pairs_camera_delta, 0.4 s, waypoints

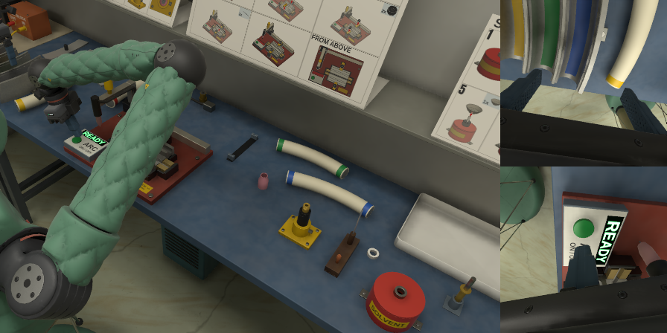R -543 -107 1383, 20 75 63, 25 -66 71, 0. L -855 -385 1523, -8 73 68, 79 46 -40, 110. Camera 992, 8 -73 -68

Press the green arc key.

R: position x=-7 y=+1 z=+13 rotation rx=-1.0 ry=+0.1 rz=-1.7 | L: position x=+1 y=+0 z=-1 rotation rx=+0.1 ry=-0.1 rz=+0.1
